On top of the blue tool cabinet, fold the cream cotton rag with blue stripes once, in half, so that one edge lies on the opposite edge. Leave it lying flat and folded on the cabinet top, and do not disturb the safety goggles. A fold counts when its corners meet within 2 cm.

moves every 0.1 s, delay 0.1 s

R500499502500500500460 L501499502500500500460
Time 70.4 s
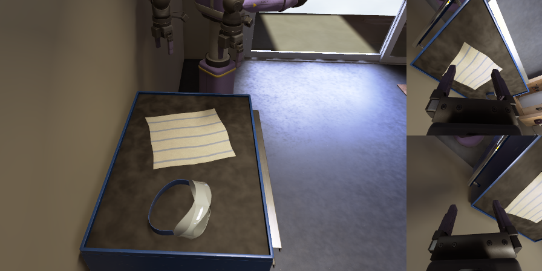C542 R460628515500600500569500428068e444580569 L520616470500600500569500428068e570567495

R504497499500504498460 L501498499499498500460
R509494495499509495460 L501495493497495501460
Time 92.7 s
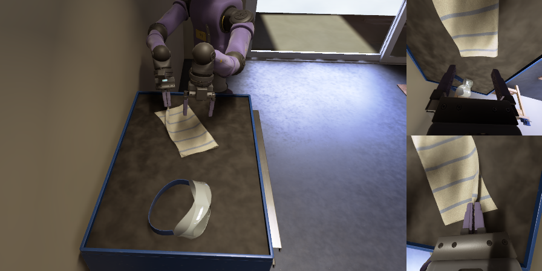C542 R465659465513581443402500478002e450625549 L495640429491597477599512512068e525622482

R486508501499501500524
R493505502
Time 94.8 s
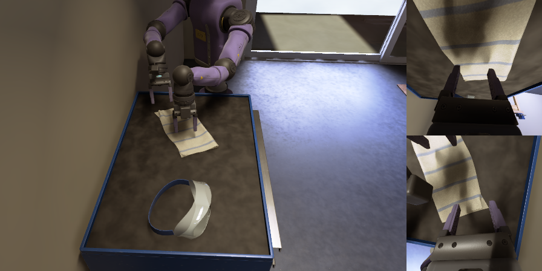C542 R462655465513581443402500478055e449622548 L484662433503597476599500515052e518631487

R501499504 L501508503
R502499506502499501500 L501505503
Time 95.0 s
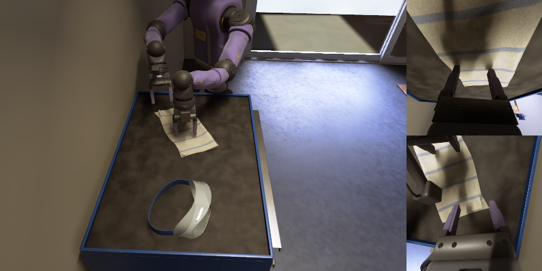C542 R462655465513581443402500478055e450622548 L484665433503597476599500515052e518633487

R504500508504498501492 L504502506499500500497
R507500509505498501500 L509501510
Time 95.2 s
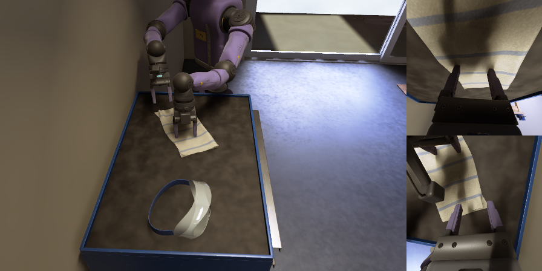C542 R462654466513582444403500478047e449622548 L484666433503597476599500515052e518633487

R508500511506497502492 L516501515
R508500512507497502500 L521501518e523514501
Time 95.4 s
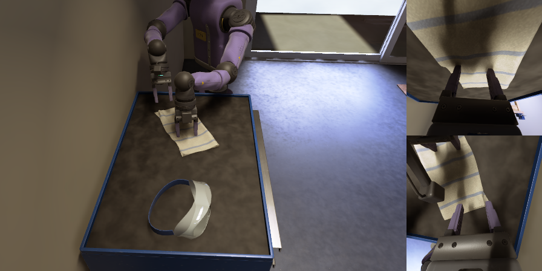C542 R463655467513584447403500476042e450621548 L486666435503597475599500515049e521636488

R509500513507497502494 L521501519
R509500513507497502500 L518500517
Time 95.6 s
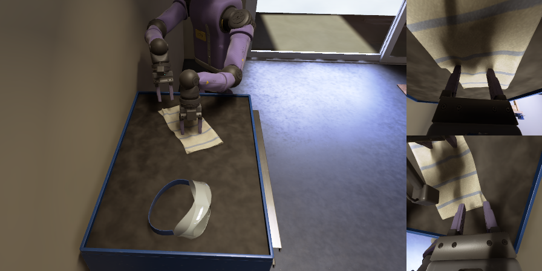C542 R465655469513587452404500474034e450620548 L490666438503597475599501515049e526639488

R507501511507497502500 L510494511
R506502510506497501500 L503488502500499500492
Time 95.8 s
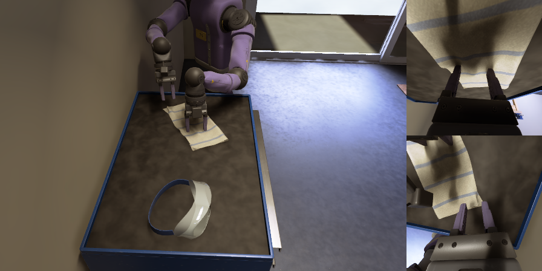C542 R467655472512590457404499471028e451619547 L494666442503597475599501515049e531642489

R504504508504498501500 L500487485496496499500
R503505507502499501500 L499489469491494497500
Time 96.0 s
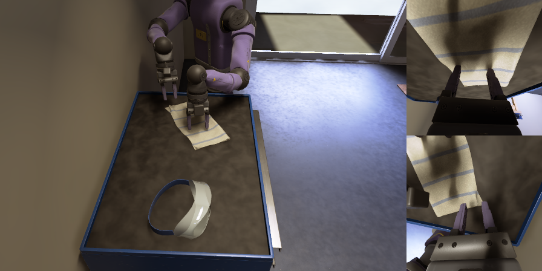C542 R468656473512592462405500469028e452619547 L495664442503597475599501515049e531641489

R502506505501499500500 L498491459488493497492
R501506503 L498493457487492498492
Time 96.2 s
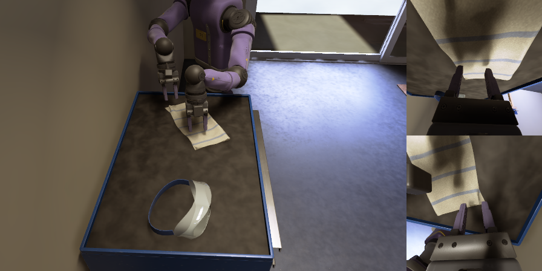C542 R469657474512593464405499468028e452619547 L495662435507595470598500520041e528638487

R501504503 L500495466489493498492
R500502503 L500497479492495498491
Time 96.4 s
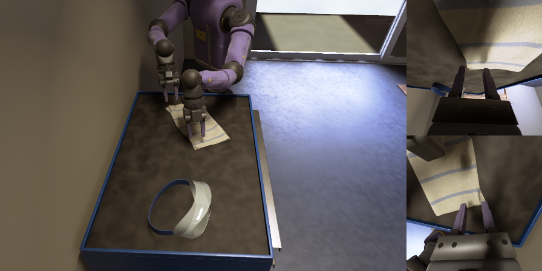C542 R469659474512593464405500468028e452620547 L494661424511592462597500526033e524632485

L501497491494498499500
hold
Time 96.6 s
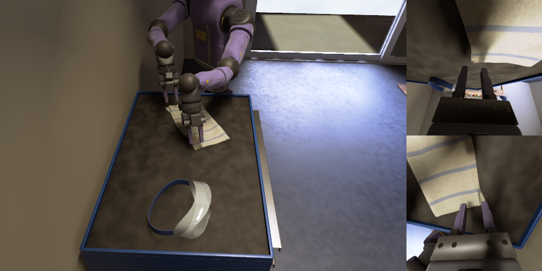C542 R469659474512593464405500468028e452621547 L494661419514589457595500530024e520628485

R501499503
hold
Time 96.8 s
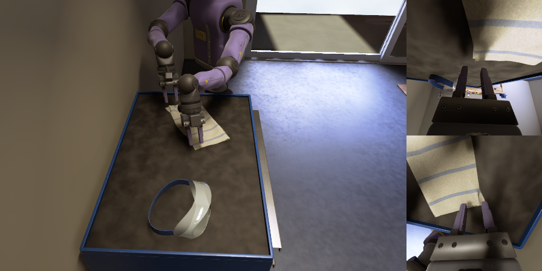C542 R469660474512593464405500468028e452621547 L494660418514588455595500530024e520628485

hold
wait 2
L501498505
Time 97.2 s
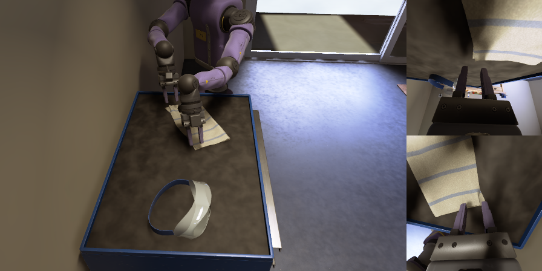C542 R469660474512593464405500468028e452621547 L494660418514588455595500530024e520628485

R500500502
hold
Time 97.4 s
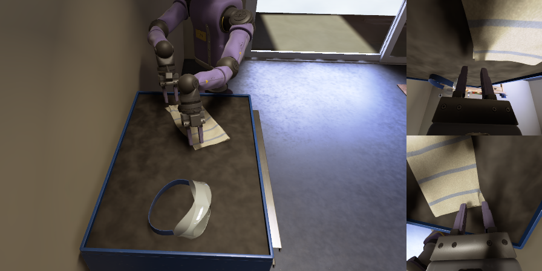C542 R469660474512593464405500468028e452621547 L494660418514588455595500530024e520629485

hold
hold
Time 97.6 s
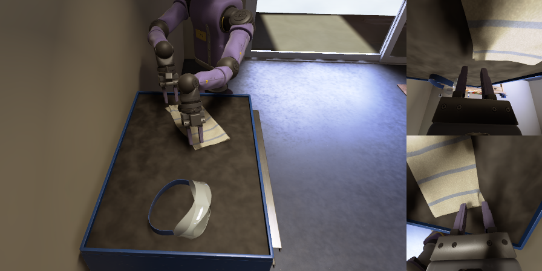C542 R469660474512593464405500468028e452621547 L494660418514588455595500530024e520629485

R498504502 L503504501
R497509501 L504508500
R498509501 L502508501
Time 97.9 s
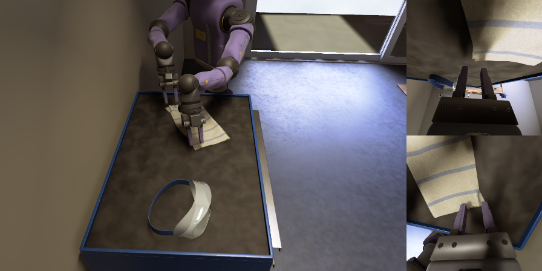C542 R469661474512593464405500468028e453621546 L494661418514588455595500530024e520629485

R500507502 L501507502
R500505503 L502505503
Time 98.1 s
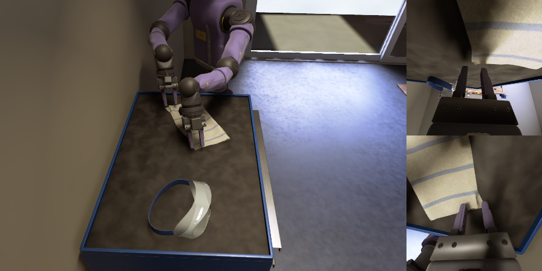C542 R468663473512593464405500468028e453622546 L495663417514588455595500530024e520629485

R500503503 L502503504
hold
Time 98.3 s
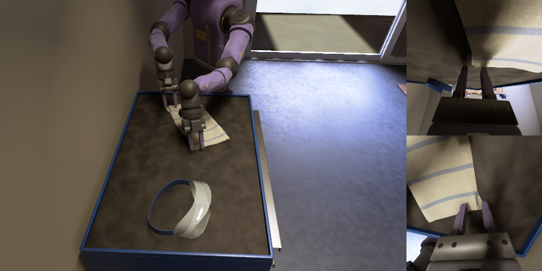C542 R468664473512593464405500468028e454622546 L495665417514588455595500530024e520629485

R501500503
R501499504500500500492 L501498504500500500492
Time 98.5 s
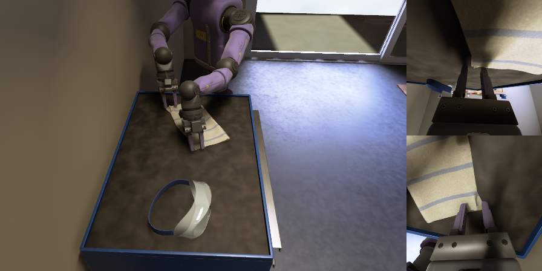C542 R468665473512593464405500468028e454623546 L495666417514588455595500530024e520630485

hold
R500499503
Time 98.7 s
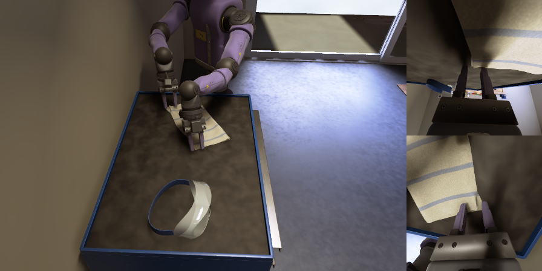C542 R468665473512593465405500468028e454623546 L495665417514588455595500530024e520629485

R500499503500501500492 L501499504500500500493
hold
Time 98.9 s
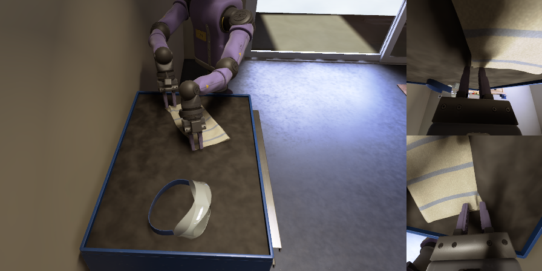C542 R468665473512593465405500468020e454623546 L495665417514588455595500530016e520629485

R500499503500500500494 L501498504500500500497
hold
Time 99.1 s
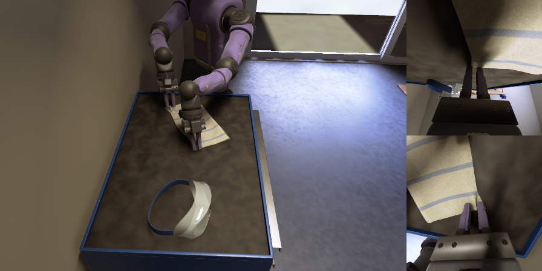C542 R468665473512593465405500468013e454623546 L495666417514588455595500530008e520629485

R501499503500500500497 L502499504500500500497
R501499503
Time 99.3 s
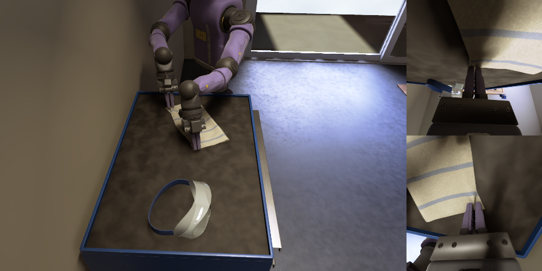C542 R468665473512593465405500468004e454623546 L494665417514588455595500530002e520629485

hold
R501498503 L501498503
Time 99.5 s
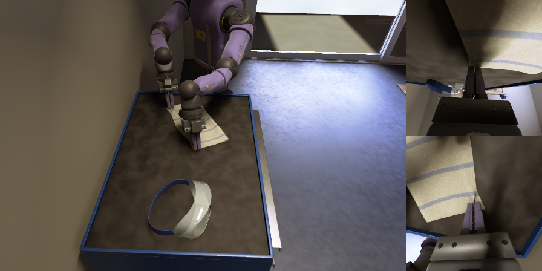C542 R468665473512593465405500468002e454623546 L495665417514588455595500530001e520629485

R502494504 L502493504
R502489505 L504488505
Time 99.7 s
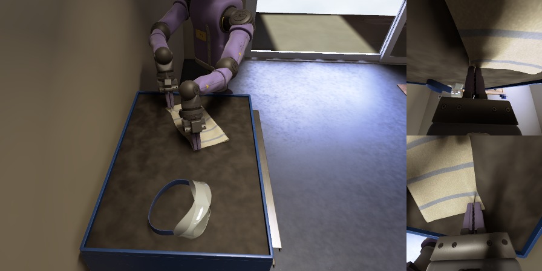C542 R468665473512593465405500468002e454623546 L495665417514588455595500530001e520629485

R501485504 L503485505
R500484503 L500485504
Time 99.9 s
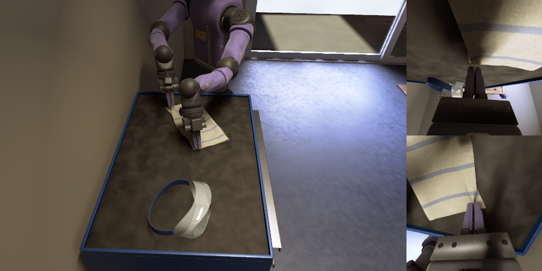C542 R468663473512593465405500468002e453622546 L495663417514588455595500530001e521629485

R498490501 L498490502
R495497500 L496496501
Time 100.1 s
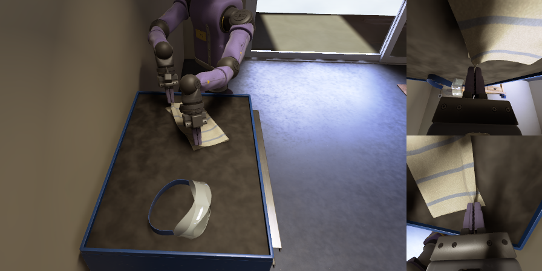C542 R468659473512593465405500468002e453620546 L495660417514588455595500530001e520628485

R495503500 L496502501
R497506501 L497506501
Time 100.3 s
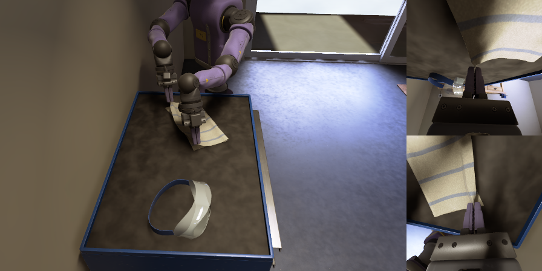C542 R467659473512593465405500468002e454619546 L494659417514588455595500530001e519626485

R499505503 L499504503
L501500504
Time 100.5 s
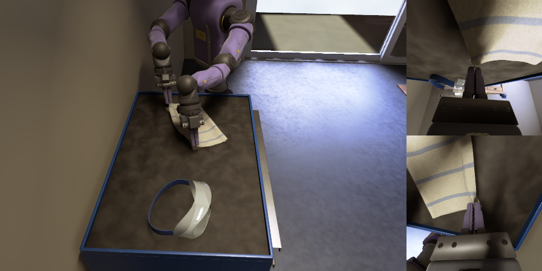C542 R466660472512593465405500468002e454620545 L493661416514588456595500530001e517625485

hold
hold
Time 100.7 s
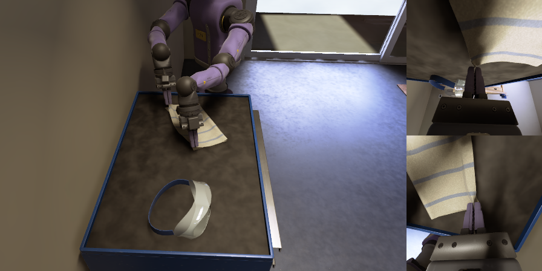C542 R466661472512593465405500468002e454620546 L493661416514588455595500530001e517625485

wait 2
L502498505
L503498506
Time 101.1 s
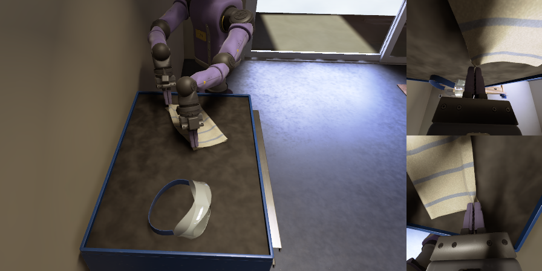C542 R466661472512593465405500468002e454620546 L493661416514588455595500530001e517624485

hold
hold
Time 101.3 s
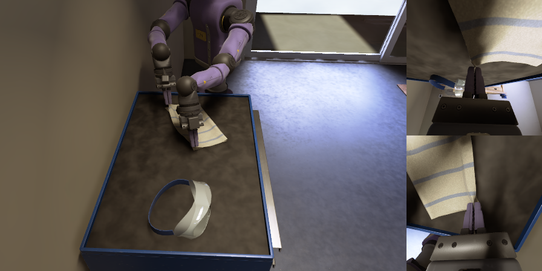C542 R466661472512593465405500468002e454620546 L493661416514588455595500530001e517625485

hold
R499501502 L500501504
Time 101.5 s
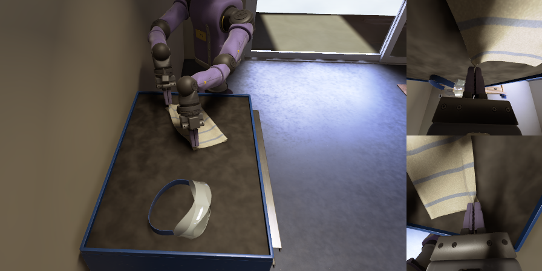C542 R466661472512593465405500468002e454620546 L493661416514588455595500530001e517625485

R497503502 L498504503
R498504502 L498504503
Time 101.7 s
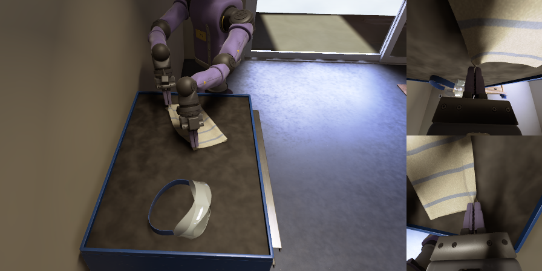C542 R466662472512593465405500468002e454620545 L493662416514588455595500530001e517625485

R498504502 L499503504
hold
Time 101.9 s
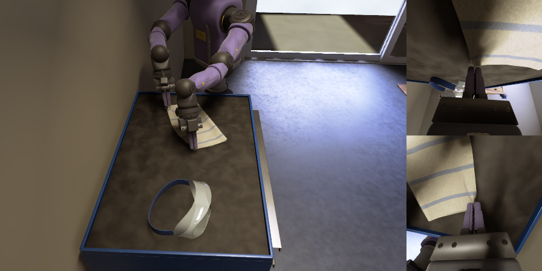C542 R465663471512593465405500468002e455620545 L492663415514588455595500530001e515624485

R501499504499500500500
hold
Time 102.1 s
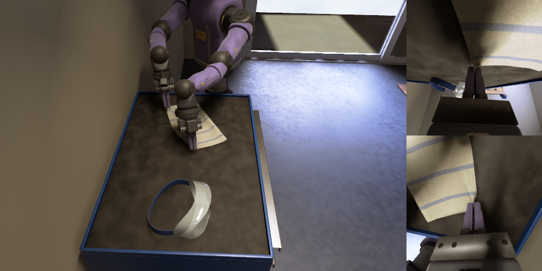C542 R465663471512593465405500468002e455620545 L492664415514588455595500530001e515623486

hold
R500499504500500500520 L502499505500500500521
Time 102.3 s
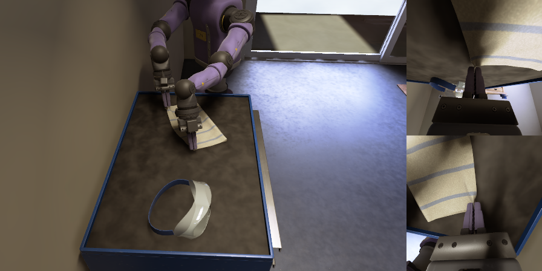C542 R465663471512593464405500468002e455621545 L492663415514588455595500530001e515623486

hold
hold
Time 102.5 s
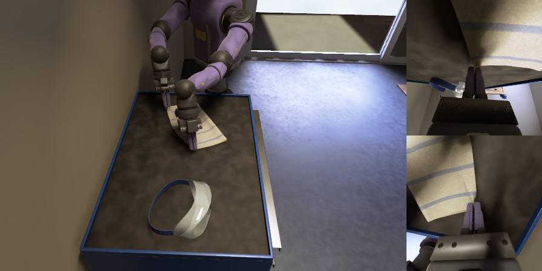C542 R465663471512593464405500468003e455621545 L492664415514588456595500530008e514623486

R501499503
R501498503 L502497506
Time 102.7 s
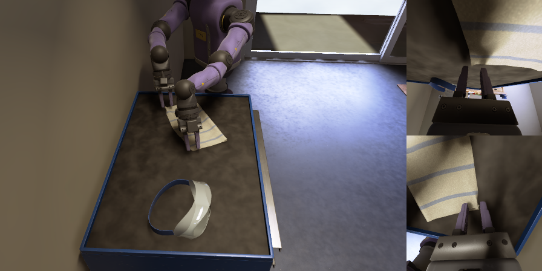C542 R465663471512593464405500468022e455621545 L492664415514588456595500530022e514623486

R501492504 L503491505
R501484504500500500518 L503483505500500500518
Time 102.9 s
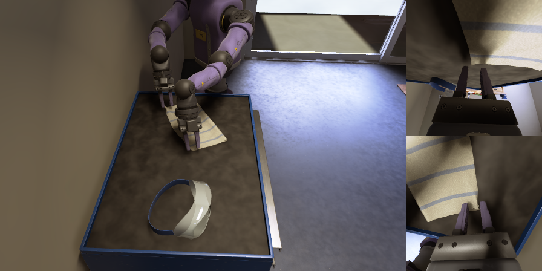C542 R465662471512593464405500468022e455620545 L492663415514588456595500530022e514623486

R500473506 L503472508501499501500
R501464509502500501532 L504463510502499501532
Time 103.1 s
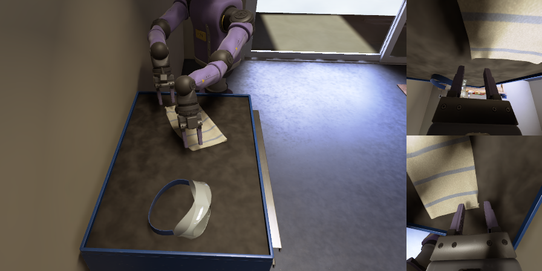C542 R465658471512593465405500468040e455619545 L492658415514589456595500530040e515622485

R501460516504500502500 L508461516507500502500
R502463523506500502500 L511463523511500504500
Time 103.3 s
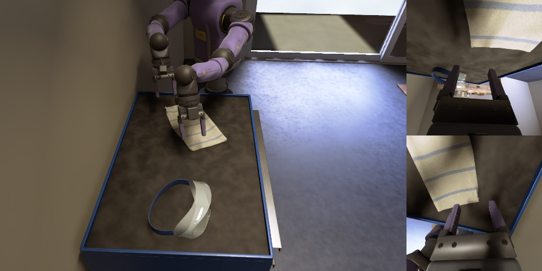C542 R465650473511594467405500468061e453615545 L492650417513590459595500531061e516620484

R501471526507500502500 L512471525513500504500
R501480524507500502500 L511481524513500503500
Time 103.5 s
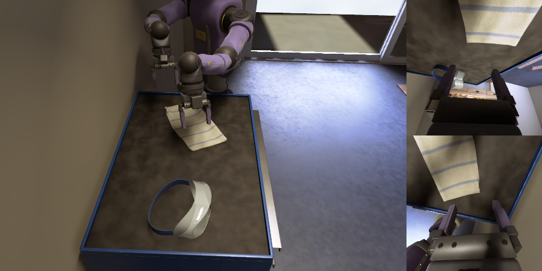C542 R465642478509595471405499468068e451610546 L495642422510594467595501531068e518617483

R500491516505500501500 L507491516508500502500
R500498507
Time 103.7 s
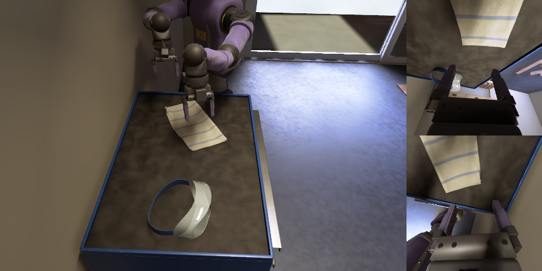C542 R465638482507597475405499468068e449608547 L497639426508597475595500530068e519615483

L501500504
hold
